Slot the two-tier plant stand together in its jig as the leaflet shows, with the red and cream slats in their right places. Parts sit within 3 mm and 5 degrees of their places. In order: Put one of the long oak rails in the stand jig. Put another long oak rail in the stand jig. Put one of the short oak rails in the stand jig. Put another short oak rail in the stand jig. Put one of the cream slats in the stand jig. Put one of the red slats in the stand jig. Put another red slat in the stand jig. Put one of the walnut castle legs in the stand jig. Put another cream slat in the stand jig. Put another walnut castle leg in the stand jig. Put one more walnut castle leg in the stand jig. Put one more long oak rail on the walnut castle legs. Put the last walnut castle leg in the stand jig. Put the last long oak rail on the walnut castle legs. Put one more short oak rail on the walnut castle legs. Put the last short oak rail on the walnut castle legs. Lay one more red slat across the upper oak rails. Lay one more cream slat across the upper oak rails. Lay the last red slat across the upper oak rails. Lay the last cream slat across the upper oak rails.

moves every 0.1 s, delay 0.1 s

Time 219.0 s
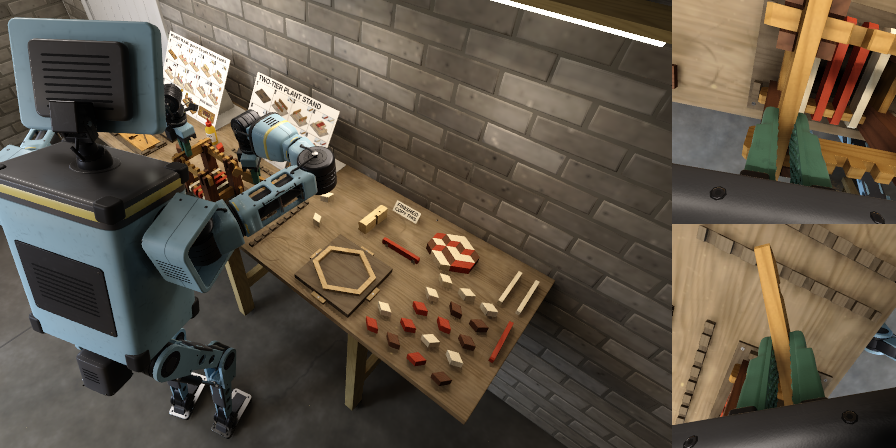C548 R433734512500600500494500400011e487675456 L368733545500600500575500434011e292679531

hold
hold
hold
R496492502502494498500 L499501500500500500514
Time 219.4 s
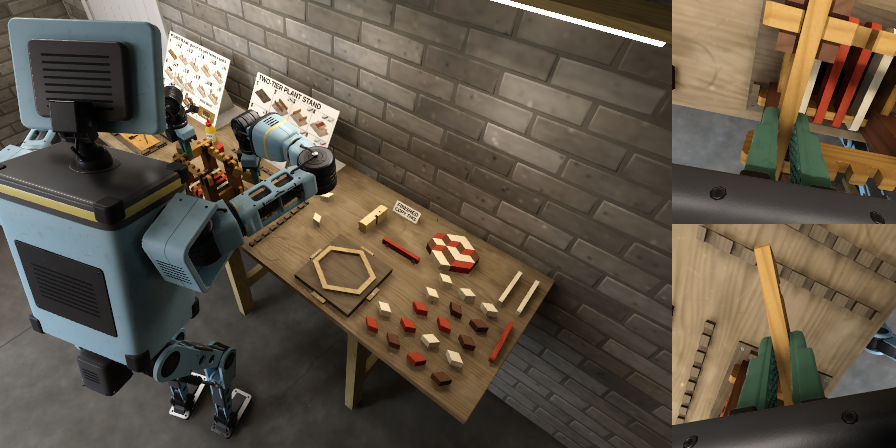C548 R433734512500600500494500400011e487675456 L368734545500600500575500434011e293679531

R491483505505488495500 L499500500500500500511
R485481507506485493500 Le499496500
R481484507506484493500 L499497501
R479486507505484493500 L500487500
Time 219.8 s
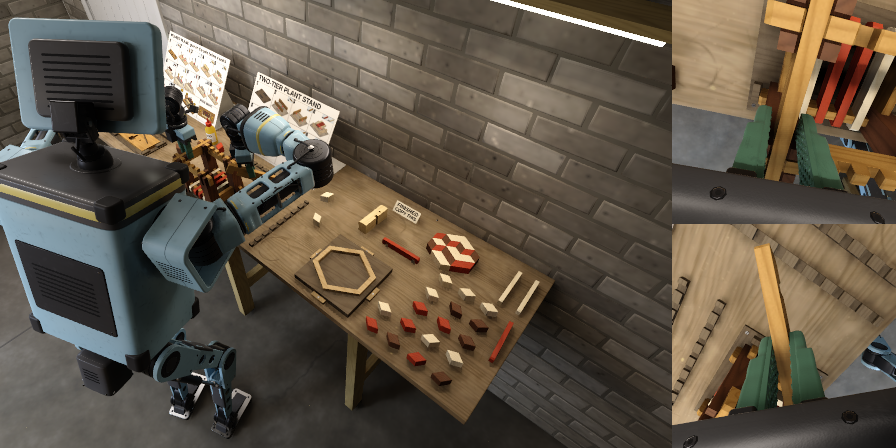C548 R429728514507599507512507401011e484672459 L368734546500600500575500434022e292679531

R479487508505485493500 L500476501500498500500
R478489509505485492500 L496473508500490500500
R477491509505484491500 L490477518500481500500
R475493509505484491500 L483483528500473500500
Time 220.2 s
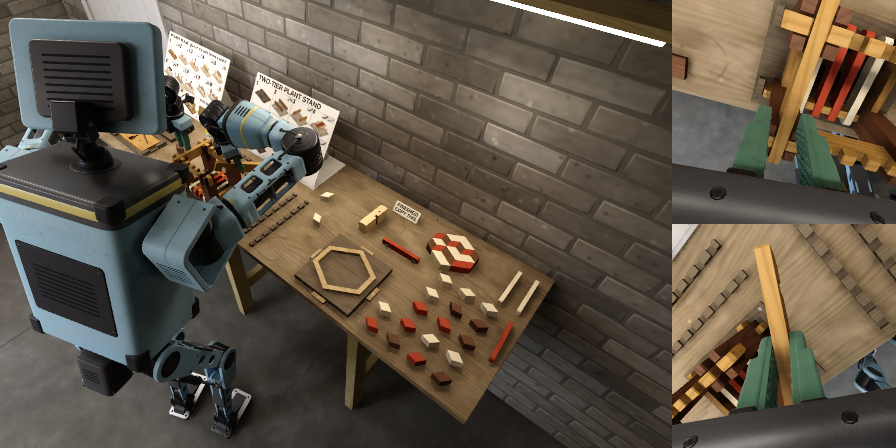C548 R420722518515597518535511407011e477667465 L367725548500600500581500442022e292675531

R475494509504485491500 L479488535500469500500
R475494509503485491500 L477493538500468500500
R475494510503485490500 L478496539500468500500
R475498509503486490500e470490515 L478499540500467500500
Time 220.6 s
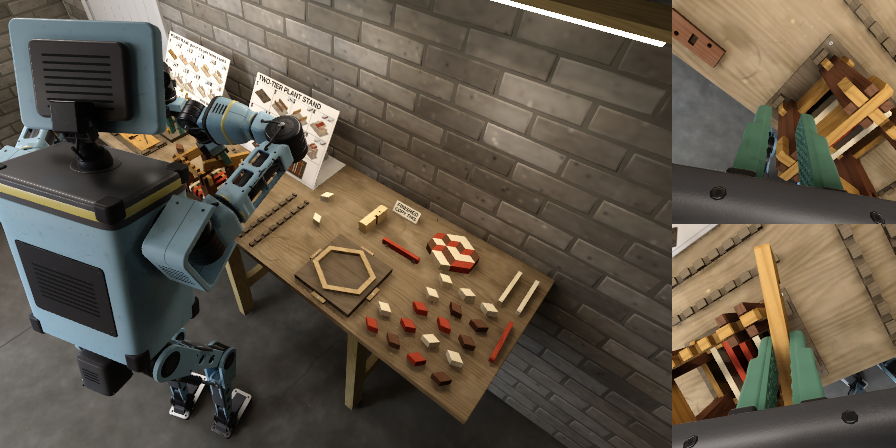C548 R409720521523593527557510419011e467663472 L358720563500600500599500484022e289672530

R476501509503486490500e471491513 L479501540500468501500
R482507510503487490500 L481502536500473501500
R490512509502489491500 L484503529501478500500
R496509505501494495500 L491502516501487500500
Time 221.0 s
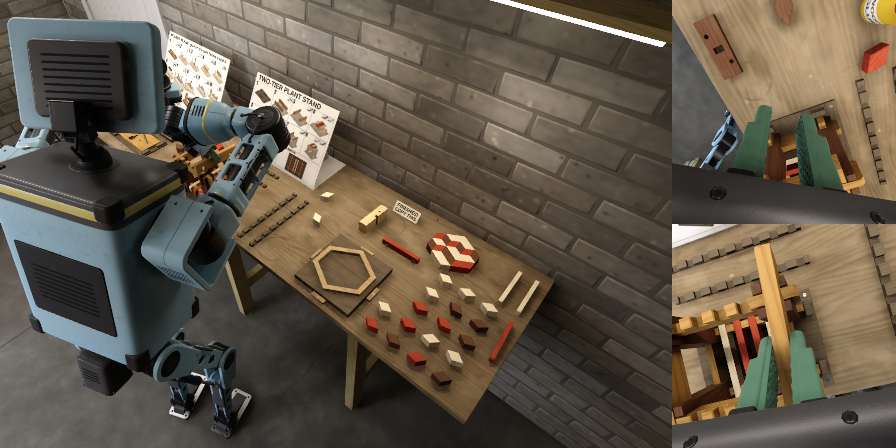C548 R400721526531588537573503432011e455660478 L349720579500600499596501527022e290672530

R499503501 L497501505
L501500500
hold
R500501500
